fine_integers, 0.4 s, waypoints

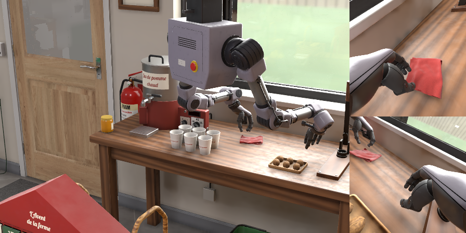R 576 -93 882, -7 28 -96, 75 65 13, 32, tips 15 23 124, 23 70 125, 5 70 125, -13 70 121, -33 71 109. L 520 297 856, -13 -22 -97, -99 8 12, 32, tips 15 -23 124, 23 -71 126, 5 -70 125, -11 -41 66, -27 -37 60. Base. Camera -1339 -1726 1850, 54 78 -32, 82 -57 -1
57638,-9279,88214,-11911,-26885,-3408,3171,1490,2350,12405,2254,6999,12539,500,7042,12525,-1288,7049,12120,-3306,7089,10945,52010,29727,85635,19701,-21136,1044,3221,1515,-2332,12409,2260,-7075,12563,500,-7031,12517,-1135,-4053,6558,-2695,-3720,5980,0,0,0

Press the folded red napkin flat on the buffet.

57654,-9313,88218,-12009,-26868,-3432,3119,1501,2406,12407,2211,6999,12530,500,6982,12529,-1247,7042,12123,-3310,7079,10946,51228,29631,84182,21754,-18131,1449,3187,1505,-2347,12414,2226,-6993,12494,500,-6978,12514,-1170,-4027,6481,-2746,-3709,5989,0,5,0
